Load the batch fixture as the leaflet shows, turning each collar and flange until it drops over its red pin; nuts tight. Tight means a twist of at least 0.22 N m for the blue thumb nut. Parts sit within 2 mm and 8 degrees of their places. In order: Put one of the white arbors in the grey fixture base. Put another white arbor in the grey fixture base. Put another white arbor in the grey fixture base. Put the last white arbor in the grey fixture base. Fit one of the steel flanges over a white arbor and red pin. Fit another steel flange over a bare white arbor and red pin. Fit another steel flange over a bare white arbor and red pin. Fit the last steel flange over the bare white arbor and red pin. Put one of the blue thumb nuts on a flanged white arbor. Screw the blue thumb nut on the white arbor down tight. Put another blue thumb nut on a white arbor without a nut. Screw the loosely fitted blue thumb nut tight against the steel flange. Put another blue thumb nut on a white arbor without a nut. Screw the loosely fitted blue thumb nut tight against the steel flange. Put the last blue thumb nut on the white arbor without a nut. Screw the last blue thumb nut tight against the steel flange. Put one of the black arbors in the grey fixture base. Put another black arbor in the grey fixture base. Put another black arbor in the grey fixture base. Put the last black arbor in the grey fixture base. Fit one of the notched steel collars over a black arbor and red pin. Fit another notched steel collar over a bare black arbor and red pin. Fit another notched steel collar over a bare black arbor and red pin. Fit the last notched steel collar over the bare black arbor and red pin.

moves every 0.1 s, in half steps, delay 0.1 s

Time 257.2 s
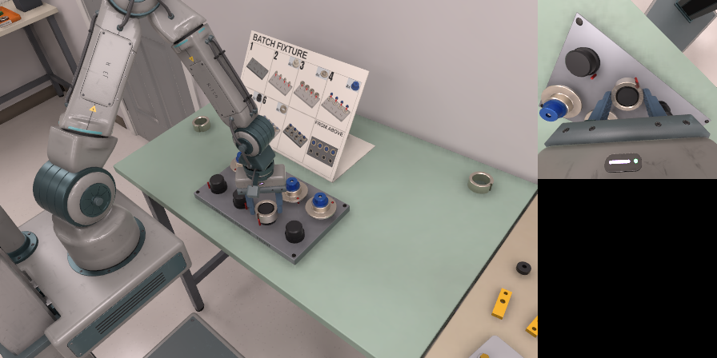C543 R476700440500600500400500502055e433566455

R500504500500500500514
hold
hold
hold
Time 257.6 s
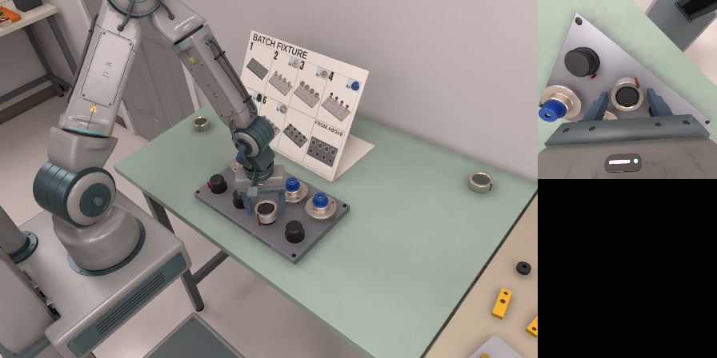C543 R476701440500600500400500502069e433567455

R500486500
R500460500
R494444514500490500500
R484440536500474500500
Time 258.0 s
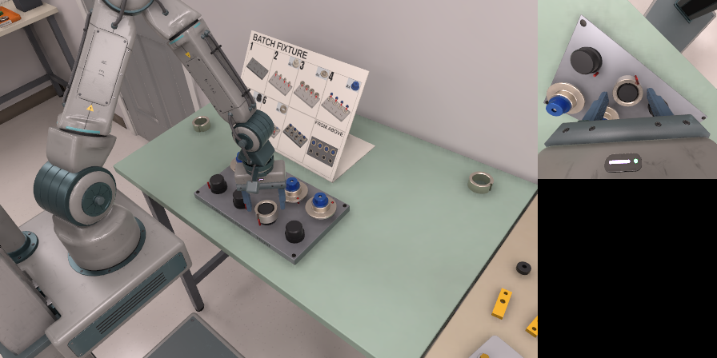C543 R475694441500600500400500500069e427563454

R474454568500454500500
R466476596500436500500
R460492612500424500500
R458498619500420500500
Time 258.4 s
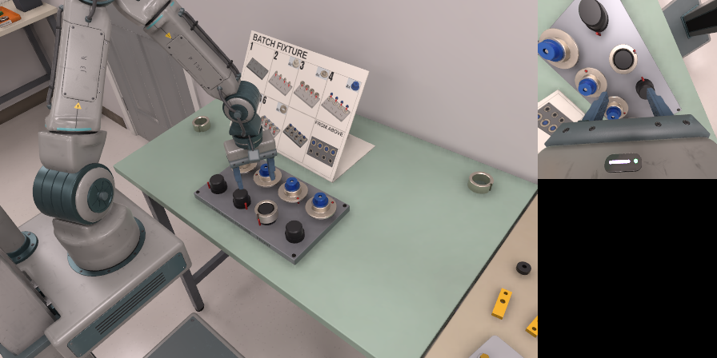C543 R469688459500600500409500458069e416559455

R458496619500420500500
R455496617500420500500
R455496617502420501500e472512527
R458496619502420501500
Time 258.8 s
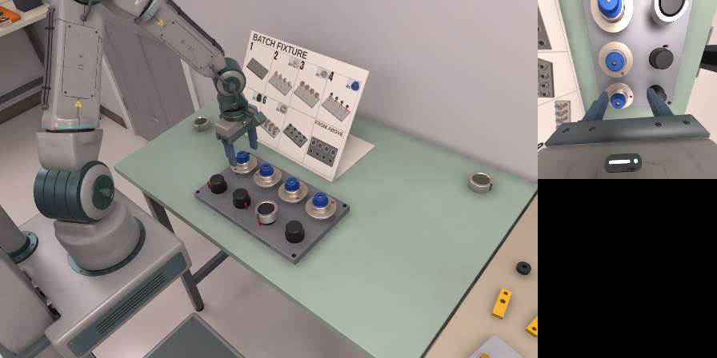C543 R460687484500600500448500415069e409561460

R458496619502420501500
R457496617500420500500
R457496617502422499500
R457496617502422501500
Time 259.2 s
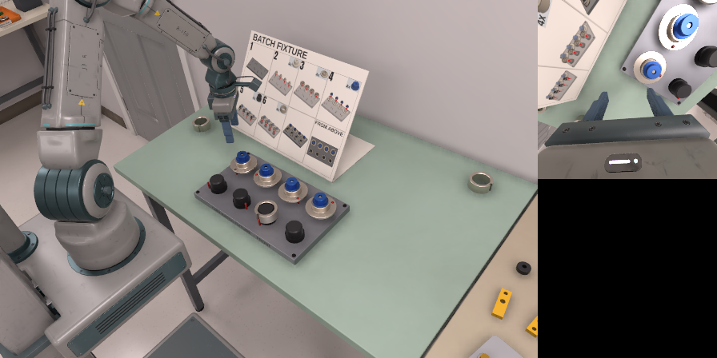C543 R452686510500600500504500400069e406565467

R457496617502420501500
R458496619502420499500
R458496619502422499503
R460496618501422502500
